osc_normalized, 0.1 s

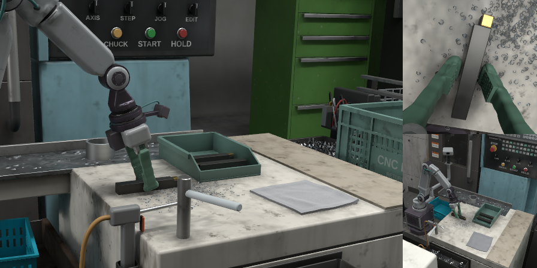R 385 2 821, 30 0 -95, 0 -100 0, 25. Camera -39 -1016 1169, 46 86 -22, 89 -46 3

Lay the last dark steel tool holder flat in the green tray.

[0.000, 0.000, 0.000, 0.000, 0.000, 0.000, 1.00]
